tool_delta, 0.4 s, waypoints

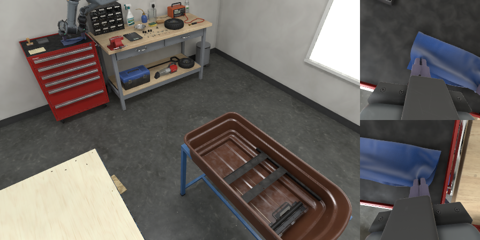R -1063 1037 2493, -31 92 24, 61 0 79, 5. L -1225 1028 2391, -36 85 37, 72 0 69, 4. Base. Camera 2049, 0 68 74, 100 0 0

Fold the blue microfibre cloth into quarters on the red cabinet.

R501501499500500500495 L504499500500500500496 B500500500
